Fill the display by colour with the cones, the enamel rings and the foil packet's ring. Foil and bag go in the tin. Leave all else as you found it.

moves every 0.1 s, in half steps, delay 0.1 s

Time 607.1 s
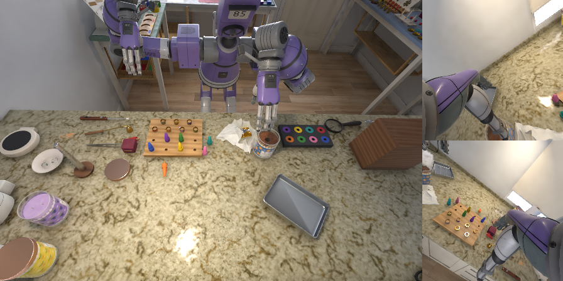C555 R434611420500600500505500400096t515488623i521606624m504606625r487607622e398621474 L540613359500600500495500600096t515512623i521394624m504394625r487393622e589615410

hold
B500498500
B500494500
B500487500
B499481500
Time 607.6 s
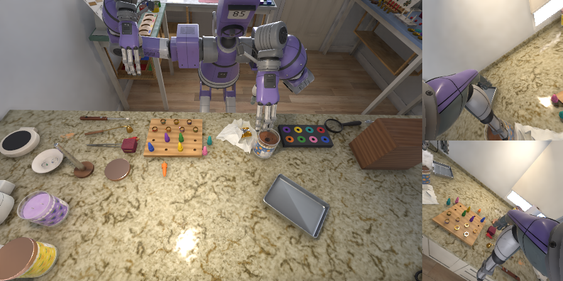C555 R433611420500600500505500400096t515488623i521606624m504606625r487607622e397621474 L539613359500600500495500600096t515512623i521394624m504394625r487393622e588615410

B499475500
B499471501
B499467501
B499465501
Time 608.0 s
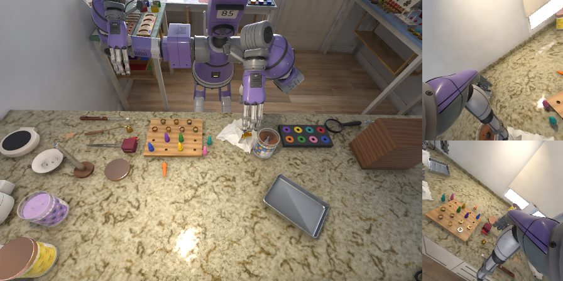C555 R422611420500600500505500400096t515488623i521606624m504606625r487607622e387621474 L528613359500600500495500600096t515512623i521394624m504394625r487393622e578615410

B499464500
B499464500
B499466500
B499469501
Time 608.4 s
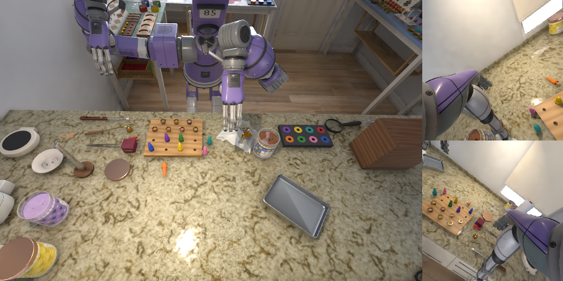C555 R407611420500600500505500400096t515488623i521606624m504606625r487607622e372621473 L513613359500600500495500600096t515512623i521394624m504394625r487393622e563615410

B499472501
B499477500
B499482500
B500489500
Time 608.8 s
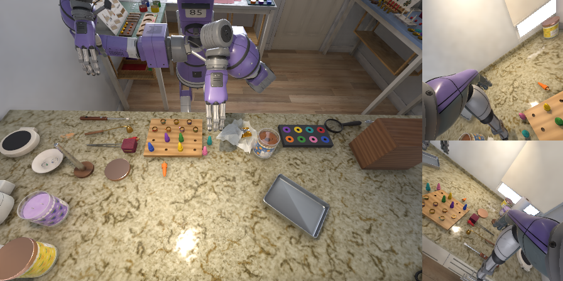C555 R395611419500600500505500400096t515488623i521606624m504606625r487607622e360621473 L502613358500600500494500600096t515512623i521394624m504394625r487393622e551615410

B500495500
hold
hold
hold
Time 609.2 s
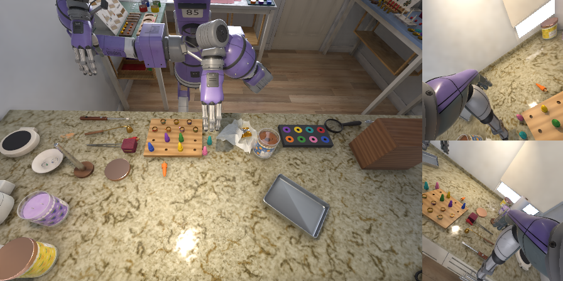C555 R394611419500600500505500400096t515488623i521606624m504606625r487607622e357621473 L500613358500600500494500600096t515512623i521394624m504394625r487393622e548615410

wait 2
Li499500500m500505500r500501500
Li497500500m500529496r500518501
Li496500500m501554477r501548490
Li495500500m502553460r502563461
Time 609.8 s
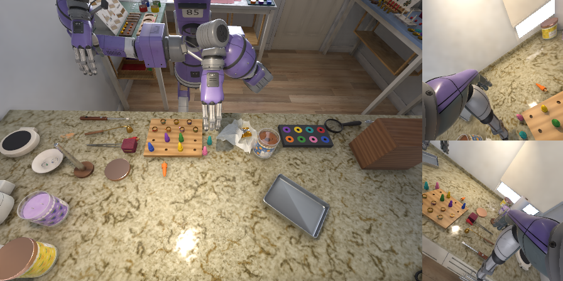C555 R394611419500600500505500400096t515488623i521606624m504606625r487607622e357621473 L500613358500600500494500600096t515512623i520394624m504402625r487397622e548615410

Lm502533455r502546449
Lm501511470r502519456
hold
Lr500500492
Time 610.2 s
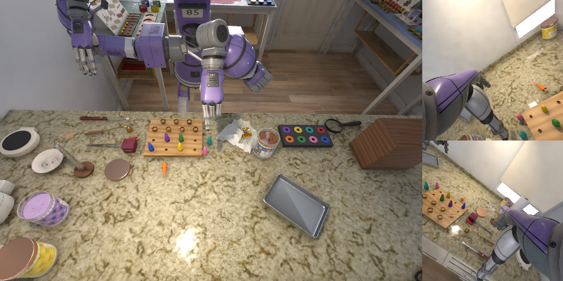C555 R394611419500600500505500400096t515488623i521606624m504606625r487607622e357621473 L500613358500600500494500600072t515512623i515395624m506456578r490460574e548615410

hold
Lr500500499
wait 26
Re500500500
Re500500500
Re500500500
Re500500500
Re501500502
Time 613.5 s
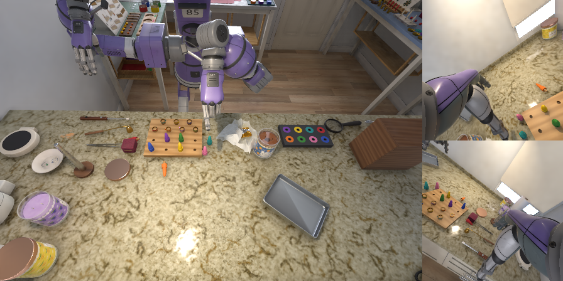C555 R394611419500600500505500400096t515488623i521606624m504606625r487607622e357621473 L500613358500600500494500600072t515512623i515395624m506456575r490460566e548615410

Re501498502
Re498478539
Re501468561
Re505460581
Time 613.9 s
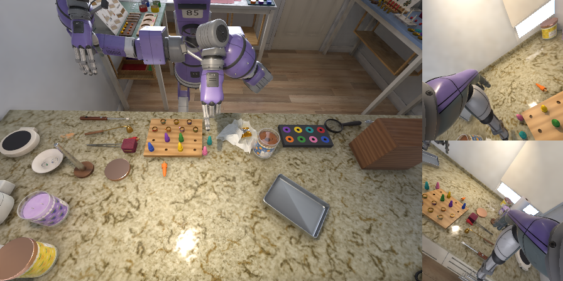C555 R394610419499600500506500400096t515488623i521606624m504606625r487607622e357620474 L500613358500600500494500600072t515512623i515395624m506456575r490460566e548615410

Re510456599
R488506502e514454603 L498498501t500498501i500508502
R482498492e513464559 L489490497499504498500t500493502i500513502
R476490476499504498500 L476484488501512497500t500488501i500516501e486468503
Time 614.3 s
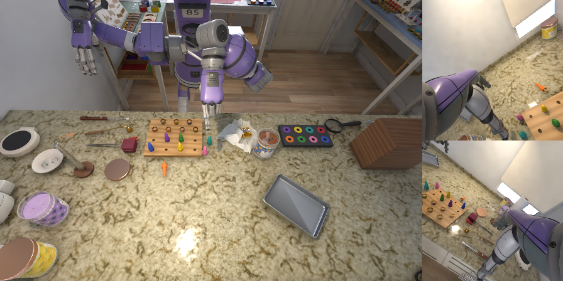C555 R393611419500600500505500400096t515488623i521606624m504606625r487607622e359611489 L500613359500600500495500600069t515512623i515399625m506456575r490460566e548615410

R455490472500506500500 L454482477500522496500t500487501i500512500e479450507
R439496483500508500500 L432482470499532494500t500490500i500511500e464444508
R437512509500510500500e500518525 L413488465497542490500i500512500e442448506
R444530532498510501500e503524557 L403494459496552488500t500497498i500512500e427456507
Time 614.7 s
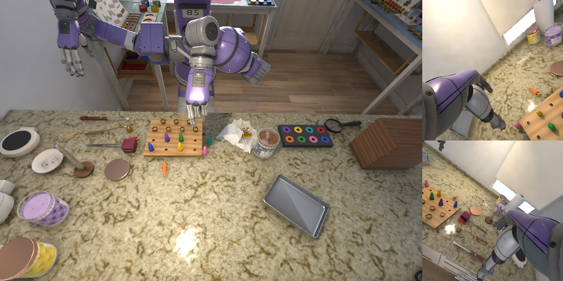C555 R383610415500600500501500400096t515488623i521606624m504606625r487607622e360609490 L489609353505600500513500599046t515497626i515416626m506456575r490460566e543606411

R463548540498510501500 L406514460494558489500t500492499i500511500e428486500
R479558534500508500500 L417536467493558490500t500489500i500505500e443512494
R492552520 L432562475492558489500t500488500i500505500
R498538510500504500500 L446580484492560489500t500489500i500504500
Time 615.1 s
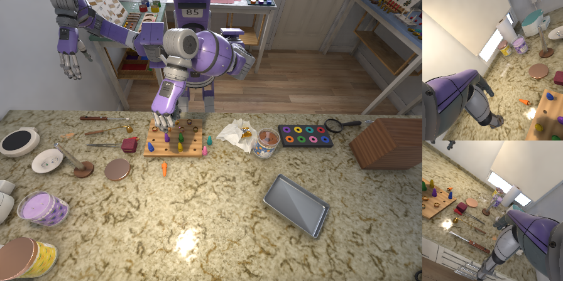C555 R376620422500600499494499400096t515488623i521606624m504606625r487607622e362614504 L470614346512599493552500586032t515488624i515427626m506456575r490460566e528602411

R502520504 L456592490491560491500t500490500
R501508502 L465598494489560492500t500496500i500507499m500500499
L477602494487558493500t500501500i500501500m501500500
L483604493488556495500t500497500
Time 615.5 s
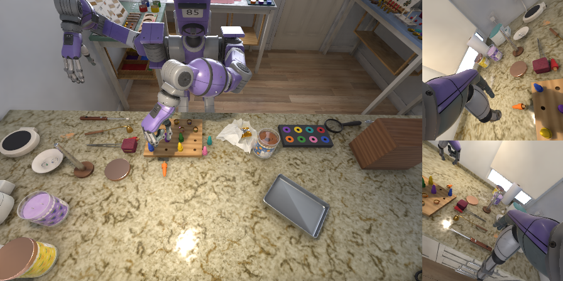C555 R376624423500600499493499400096t515488623i521606624m504606625r487607622e363615508 L462633343514597480583500555019t515478624i516432625m506456574r490460566e528614408

L490596494491550496500t501491498i501507498m500500499r500500499e518562495
L496588493492544498500t500498500i499499500m499500500r500501500e517552498
L499574494493534499500t499499500i499498500r500500501
L497566495495526498500t499502501m500500501r500500501
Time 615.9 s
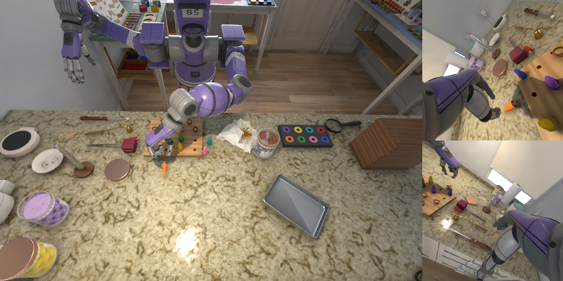C555 R376624423500600499493499400096t515488623i521606624m504606625r487607622e363615509 L460653341507595469597500523014t516474624i516434625m506456574r490460566e532628406

L499548494496516500500
L499530494498508501500
L501516497
hold
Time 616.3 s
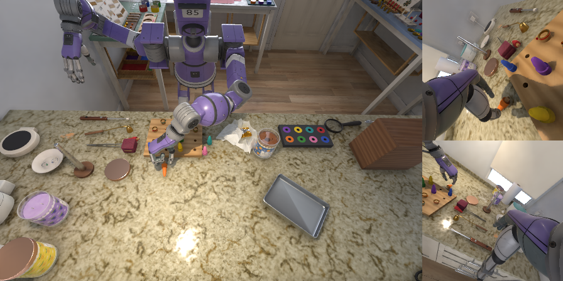C555 R376624423500600499493499400096t515488623i521606624m504606625r487607622e363615508 L459662340504594466599501513017t515475624i515431625m506456574r490460567e532635407

hold
hold
Le504490500
Le513470500
Le515454499
